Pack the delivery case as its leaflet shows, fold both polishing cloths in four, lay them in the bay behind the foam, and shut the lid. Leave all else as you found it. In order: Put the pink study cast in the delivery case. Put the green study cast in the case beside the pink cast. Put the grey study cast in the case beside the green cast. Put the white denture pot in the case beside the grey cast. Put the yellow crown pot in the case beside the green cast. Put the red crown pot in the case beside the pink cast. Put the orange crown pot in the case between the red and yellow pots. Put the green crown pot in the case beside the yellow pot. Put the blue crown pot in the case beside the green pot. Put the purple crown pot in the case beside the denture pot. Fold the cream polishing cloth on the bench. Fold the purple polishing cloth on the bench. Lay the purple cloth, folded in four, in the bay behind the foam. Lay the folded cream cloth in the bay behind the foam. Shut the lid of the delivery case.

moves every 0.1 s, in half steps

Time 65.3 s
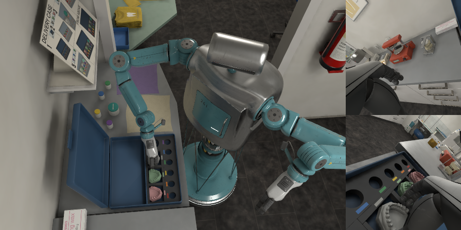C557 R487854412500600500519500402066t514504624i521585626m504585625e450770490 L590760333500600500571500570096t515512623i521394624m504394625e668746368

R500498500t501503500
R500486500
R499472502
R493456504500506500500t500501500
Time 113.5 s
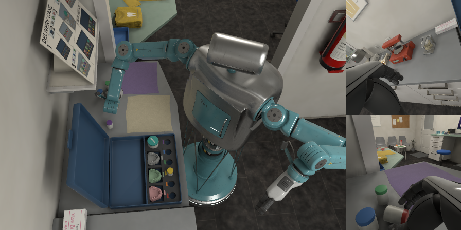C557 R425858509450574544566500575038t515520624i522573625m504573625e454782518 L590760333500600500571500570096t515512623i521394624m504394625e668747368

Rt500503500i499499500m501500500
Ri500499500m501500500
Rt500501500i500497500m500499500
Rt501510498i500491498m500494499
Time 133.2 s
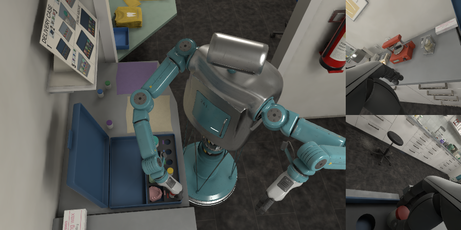C557 R512850368500600500582500442023t515527624i521564626m504566625e476784446 L590760333500600500571500570096t515512623i521394624m504394625e668747368

R500510500
R500510500t500506499i499496499
R500510500t500505499i499497499m500498499
R500510500
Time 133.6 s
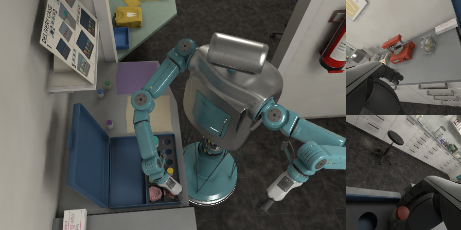C557 R512852368500600500582500442024t515526625i521564626m504566625e476785446 L590760333500600500571500570096t515512623i521394624m504394625e668747368

Ri500497499
R500502500
hold
Rt500506498i500496499
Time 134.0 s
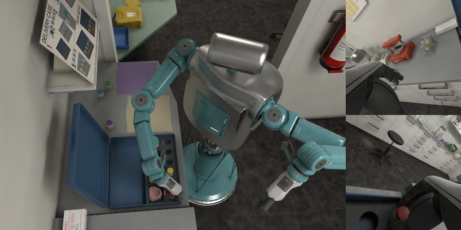C557 R512853368500600500582500442024t515526625i521564625m504566625e477786446 L590760333500600500571500570096t515512623i521394624m504394625e668747368

hold
Rt500503500i500498500m500499500
Rt500500501i499500500m500499500
Rt500499500i500501500m500501500
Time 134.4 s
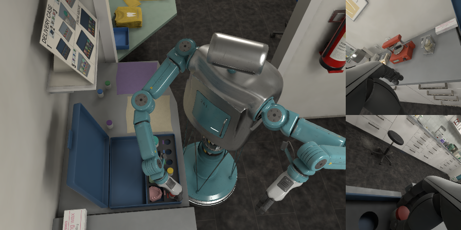C557 R512853368500600500582500442025t515526625i521565626m504566625e477786446 L590760333500600500571500570096t515512623i521394624m504394625e668747368

Rt500499500i500502500m500502500
R500500500t500498500i500503500m500503500
Rt500497500i500503500m500503500
Rt500495500i500507500m500505500
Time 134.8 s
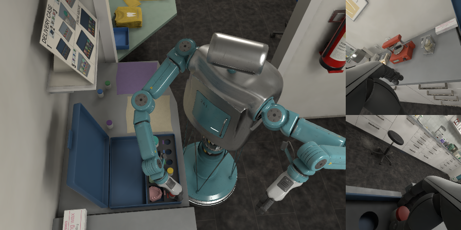C557 R512853368500600500582500442030t515524625i521568626m504569625e477786446 L590760333500600500571500570096t515512623i521394624m504394625e668747368

hold
hold
hold
R500486500t501500500
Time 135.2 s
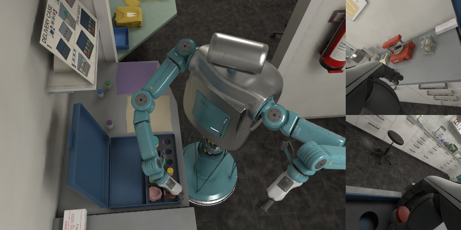C557 R512853368500600500582500442038t514520625i521573626m504573625e477786446 L590760333500600500571500570096t515512623i521394624m504394625e668747368

R500470500
R497456505500502500500
R491452513500504500500
R483456526500508500500
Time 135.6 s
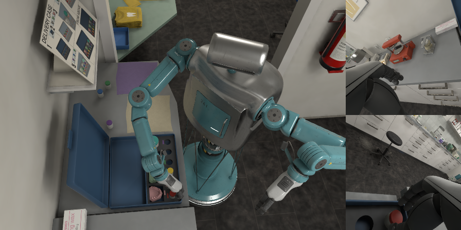C557 R512845369500600500581500441038t515520625i521573626m504573625e473781448 L590760333500600500571500570096t515512623i521394624m504394625e668747368

R478466536500512500500
R479478536500512500500
R485488527499510498500
R492494515
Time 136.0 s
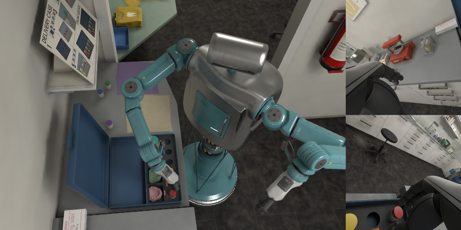C557 R507839376500600499576499435038t515520625i521573626m504573625e464776455 L589759333500600500571500570096t515512623i521394624m504394625e668747368

hold
hold
hold
L500502500
R500498500 L500508500
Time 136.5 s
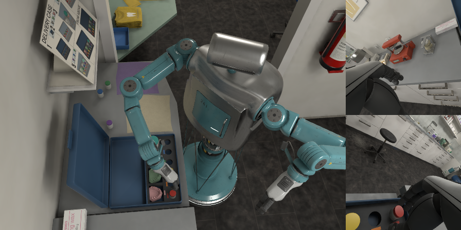C557 R507839376501600499575499434038t515520625i521573626m504573625e464776456 L590760333500600500571500570096t515512623i521394624m504394625e668747368

Re495504497 L500516500e503502510
Re491508497 L499524498e503510510
Re487514498 L498530499e500520508
Re487514498 L499534498e501524510
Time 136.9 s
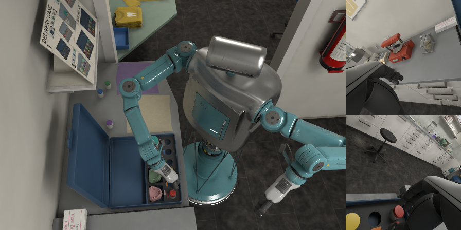C557 R507839376501600499575499434038t515520625i521573626m504573625e462777456 L589765333500600500571500571096t515512623i521394624m504394625e668749370

Re487516498 L500538500e501528510
Re487516498 L500538500e501528510
Re486518496 L501540502e501528510
Re488518495 L501538502e501530510
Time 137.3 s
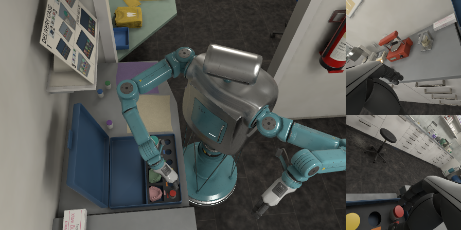C557 R507839376501600499575499434038t515520625i521573626m504573625e459781455 L589773333500600500571500570096t515512623i521394624m504394625e669755372

Re488516495 L500532500e499526509
R500500500e491514497 L500526500e499522509
R500502500e493512498 L500520500e500516506
Re497508497 L502514501e502508506
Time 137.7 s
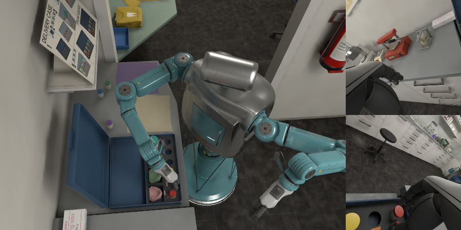C557 R507839376501600499575499434038t515520625i521573626m504573625e457784455 L589779333500600500571500570096t515512623i521394624m504394625e669760374

L502506501e502502506
hold
hold
hold
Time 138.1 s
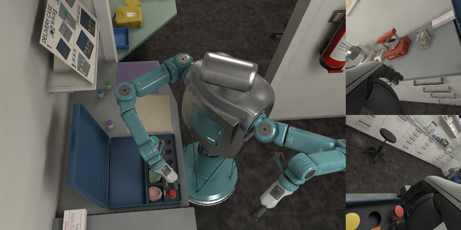C557 R507839376501600499575499434038t515520625i521573626m504573625e457785455 L590779333500600500571500570096t515512623i521394624m504394625e669760375

Re502512499
Re502534501
Re505552503
Re509558501
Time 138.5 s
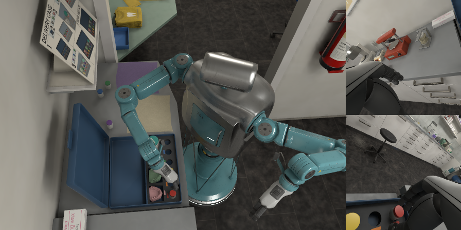C557 R507839376501600499575499434038t515520625i521573626m504573625e457791455 L590780333500600500571500570096t515512623i521394624m504394625e669760375

Re513556500
Re513548500
hold
hold
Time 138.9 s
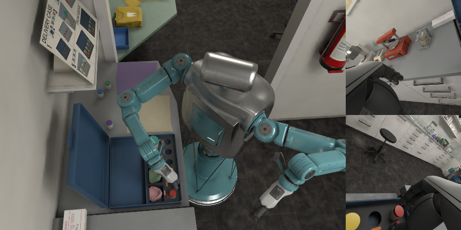C557 R507839376501600499575499434038t515520625i521573626m504573625e459800456 L590780333500600500571500570096t515512623i521394624m504394625e669760375

hold
R488500516501502502500t500499500i500501500m500501500
R475498535500504500500t500494500i500506500m500506500
R458496555500506500500
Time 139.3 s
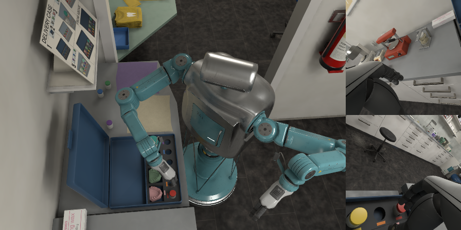C557 R504839381500600499574499433044t515517625i521577626m504577625e457800459 L590780333500600500571500570096t515512623i521394624m504394625e669760375

R450496568500506500500
R444496571500508500500
R444498571501510498500
R444498571501512498500
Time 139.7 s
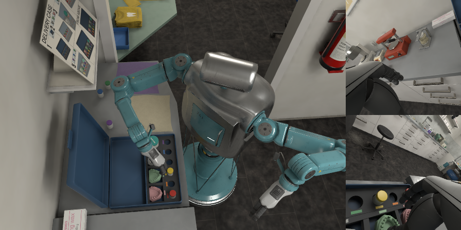C557 R492838396501600499569499428050t515514625i521579626m504579625e450800476 L590780333500600500571500570096t515512623i521394624m504394625e669760375

R445500573500512500500
R445498573500512500500
R445500573499512498500
R444500571499512498500
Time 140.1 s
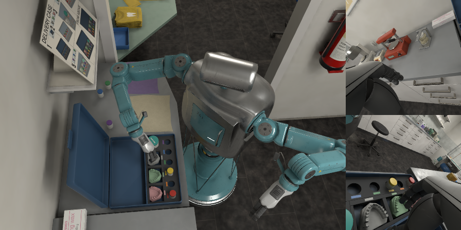C557 R480838412501600498562497422050t515514625i521579626m504579625e447799497 L590780333500600500571500570096t515512623i521394624m504394625e669760375

R444502571501512498500
R444500571499514498500
R444500571499516498500
R443502574498516499500
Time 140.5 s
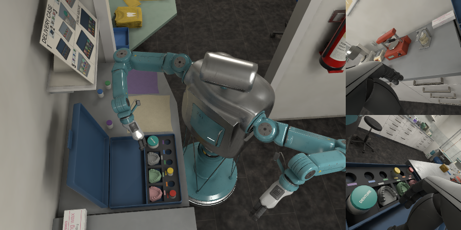C557 R469838427502600496554496416050t515514625i521579626m504579625e449795516 L590780333500600500571500570096t515512623i521394624m504394625e669760375

R443504574495516497500
R445506573495518497500
R446508575493520496500
R446508575493522496500
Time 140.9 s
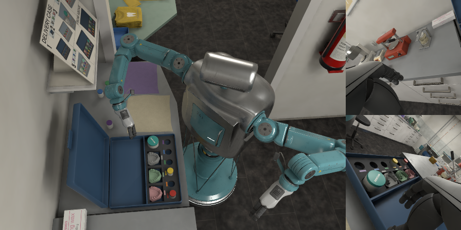C557 R457839443504599491541490410050t515514625i521579626m504579625e456788535 L590780333500600500571500570096t515512623i521394624m504394625e669760375

R446510571493522496500
R457508557493516496500
R470504538495512497500
R485502519
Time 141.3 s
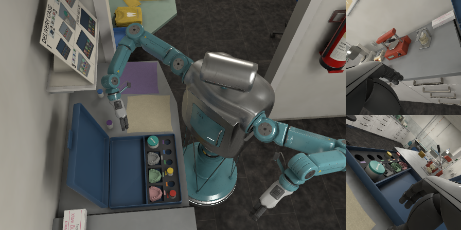C557 R449840454505599486530485406050t515514625i521579626m504579625e463781545 L590780333500600500571500570096t515512623i521394624m504394625e669760375

R494502506500502500500
hold
hold
R490502507500502500500
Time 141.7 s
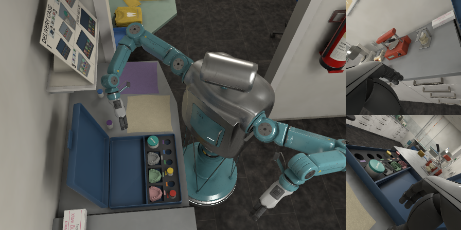C557 R449841454505599486530485406050t515514625i521579626m504579625e464780546 L590780333500600500571500570096t515512623i521394624m504394625e669760375

R475504514498504501500
R459506523496506499500
R449508526496508499500
R442508524498508499500
